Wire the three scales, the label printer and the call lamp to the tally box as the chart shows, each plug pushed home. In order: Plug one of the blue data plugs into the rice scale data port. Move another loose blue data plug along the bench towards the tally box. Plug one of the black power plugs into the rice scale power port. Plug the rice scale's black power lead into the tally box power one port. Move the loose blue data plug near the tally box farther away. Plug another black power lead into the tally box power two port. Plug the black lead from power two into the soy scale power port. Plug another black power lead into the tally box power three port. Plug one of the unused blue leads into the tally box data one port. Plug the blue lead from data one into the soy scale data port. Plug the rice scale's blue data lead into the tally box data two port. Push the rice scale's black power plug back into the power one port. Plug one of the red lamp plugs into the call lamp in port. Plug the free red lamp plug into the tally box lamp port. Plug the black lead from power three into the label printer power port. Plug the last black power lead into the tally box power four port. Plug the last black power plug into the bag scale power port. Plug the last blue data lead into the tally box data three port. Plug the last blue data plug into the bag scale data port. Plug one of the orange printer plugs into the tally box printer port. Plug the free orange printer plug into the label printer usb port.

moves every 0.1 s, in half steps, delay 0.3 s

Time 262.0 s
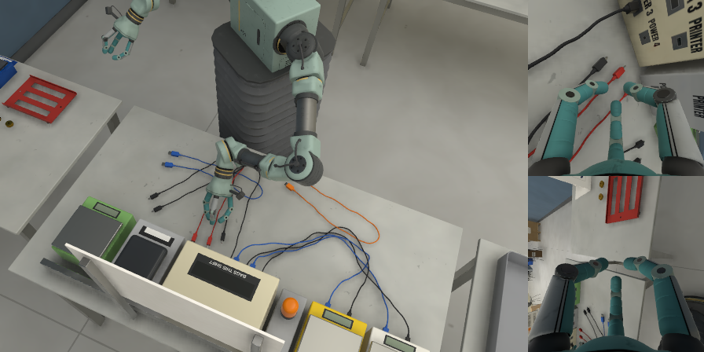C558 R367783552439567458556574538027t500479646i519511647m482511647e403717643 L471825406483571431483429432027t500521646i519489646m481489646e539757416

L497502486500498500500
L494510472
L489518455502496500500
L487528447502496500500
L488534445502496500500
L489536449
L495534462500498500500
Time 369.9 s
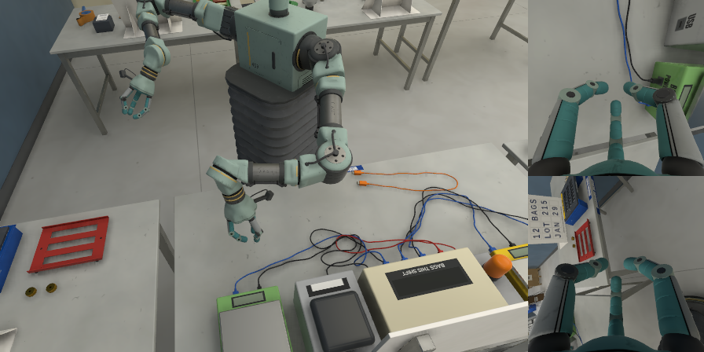C549 R365677492449567447547574548027t500479646i519511647m482511647e381612587 L483703371523595480573469439027t500521647i518489647m481489647e540647391

L541494539504428511500
L539496537503428510500e546492502
L538496536501428508500e542498504
L537498533501428506500e544500505
L539498532500426503500
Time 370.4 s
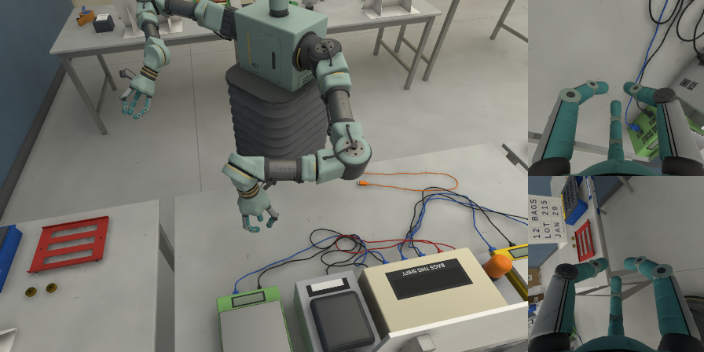C549 R365677492449567447547574548027t500479646i519511647m482511647e381612587 L491701380518598496596481479027t500521647i518489647m481489647e550642390

L537500531502426501500
L537500531500426500500
L537500528501428498500
L538500526502428497500
L538500523504428495500
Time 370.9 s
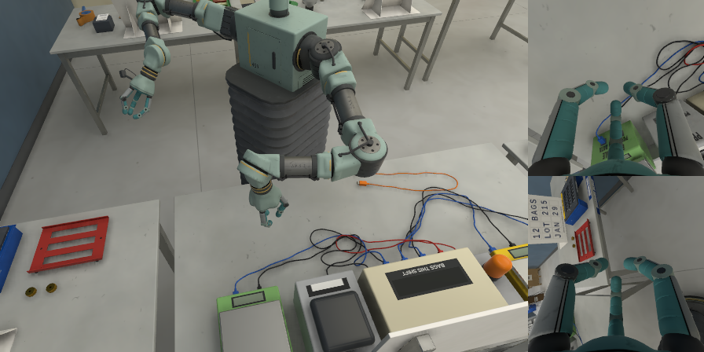C549 R365677492449567447547574548027t500479646i519511647m482511647e381612587 L498701387514599504595485528027t500521647i518489647m481489647e560640391

L538502523506428495500
L538504523508428493500
L539506522510428493500
L537506521513428492500
L537506518515430494500
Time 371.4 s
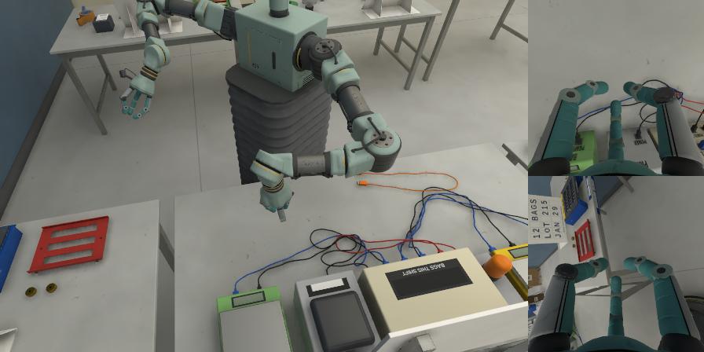C549 R365677492449567447547574548027t500479646i519511647m482511647e381612587 L505702392512598513570482570027t500521647i518489647m481489647e568637392

L537508518518430493500
L538508516519430494500
L536510515522430497500
L536512515523432500500
L538516513526432502500
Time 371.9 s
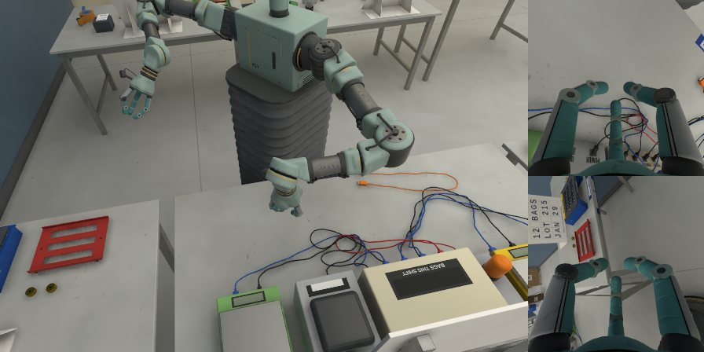C549 R365677492449567447547574548027t500479646i519511647m482511647e381612587 L512703396508596526528473592027t500521647i518489647m481489647e576635394

L539518512526434505500
L539522512530434507500
L537526511530436510500
L536530512530436513500
L533534510528440516500
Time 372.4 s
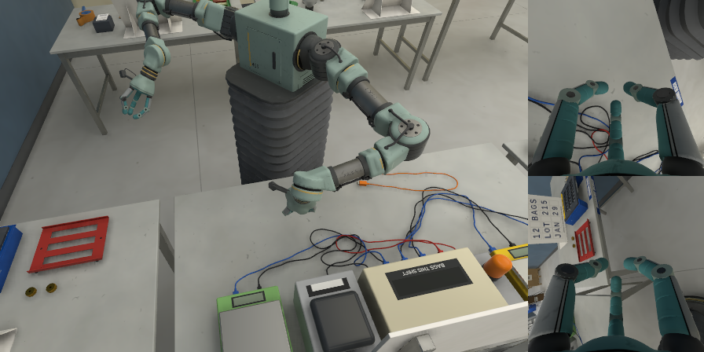C549 R365677491449567447547574548027t500479646i519511647m482511647e381612587 L519706399492590542484457589027t500521647i518489647m481489647e587634399

L530538507527446518500
L525538504522456517500
L519534502516466515500
L513526502512476511500
L508514503507486508500
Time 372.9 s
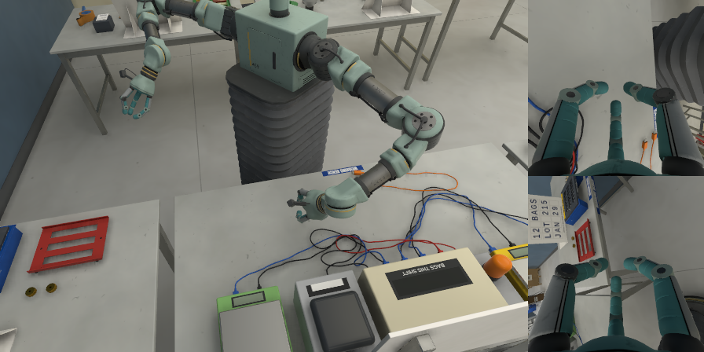C549 R365677491449567447547574548027t500479646i519511647m482511647e381612587 L525712401465579551455438565027t500521647i518489647m482489647e597633406

hold
hold
hold
hold
hold
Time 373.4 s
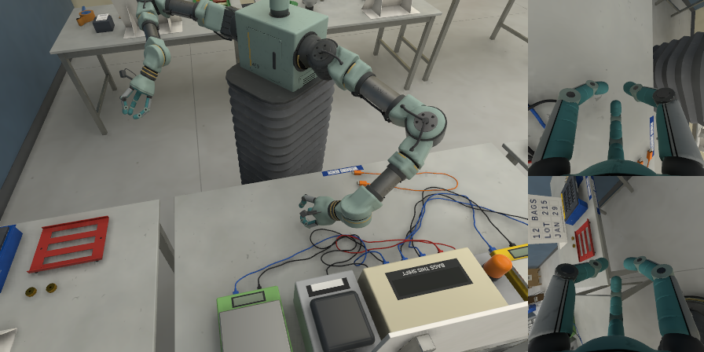C549 R365677491449567447547574548027t500479646i519511647m482511647e381612587 L527717401451571550450430551027t500521647i518489647m481489647e600634408

hold
L499496502
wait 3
L500498503
B500500504
B500500515
L500498503 B499500528
B499500540
B499500551
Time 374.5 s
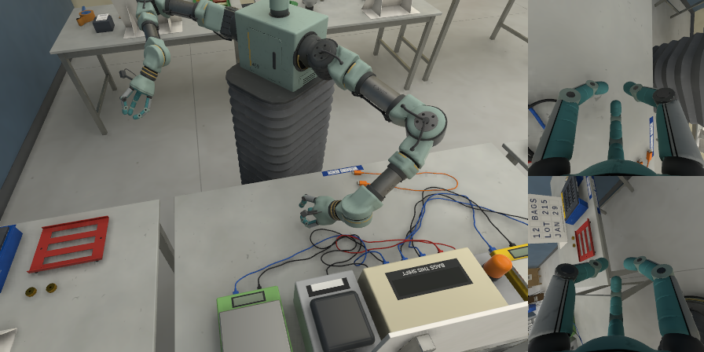C549 R365677490449567446546574549027t500479646i519511647m482511647e381612587 L527717402450571550450430550027t500521647i518489647m482489647e600634408

B499500561
B499500569
B499500575
B499500579
B498500580
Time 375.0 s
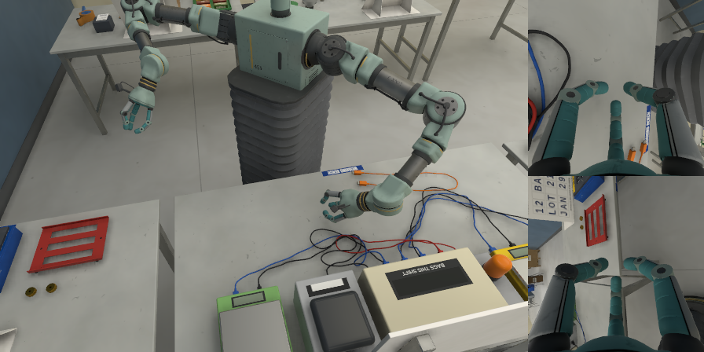C549 R374677466459567438537574556027t500479646i519511647m482511647e373612566 L549717407442571540442430541027t500521647i518489647m482489647e617634423

B498500579
B499500577
B499499572
B499499564
B499500554
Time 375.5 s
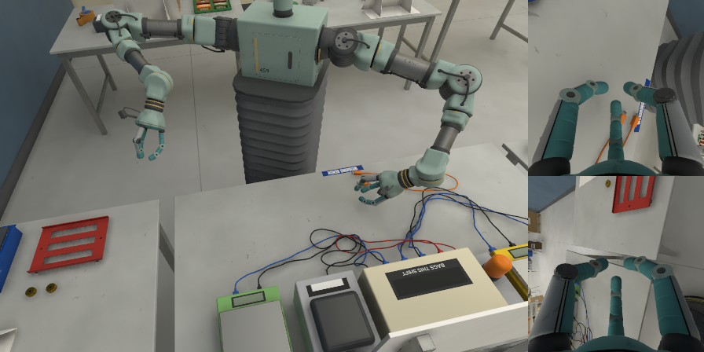C549 R396677430478567429520574564027t500479646i519511647m482511647e368612527 L581717422433571523433430523027t500521647i518489647m482489647e642634457

B499500544
B499500533
B500500520
hold
hold
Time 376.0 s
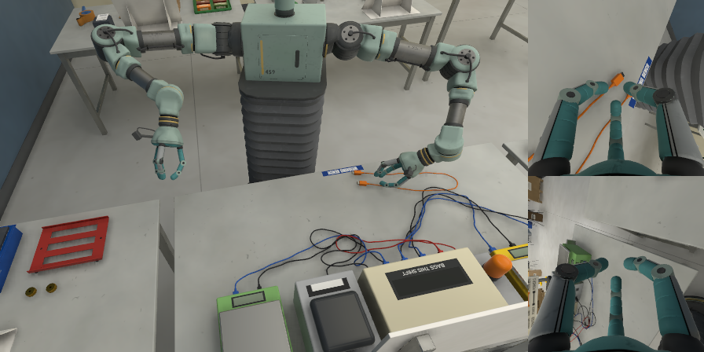C549 R418677409493567426507574567027t500479646i519511647m482511647e371612496 L600717439430571509430430509027t500521647i518489647m481489647e653634487

hold
hold
hold
hold
hold
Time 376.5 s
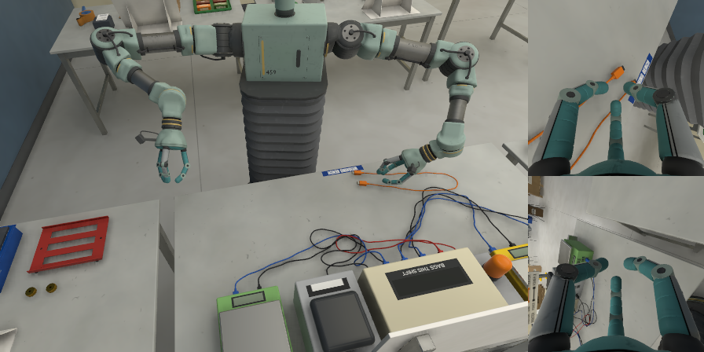C549 R420677406495567426505574567027t500479646i519511647m482511647e372612491 L602717441430571507429430507027t500521647i518489647m482489647e655634492

L485506504
L468516503500502500500
L451530505500504500500
L441538505
L440544507500504500500
L444544505
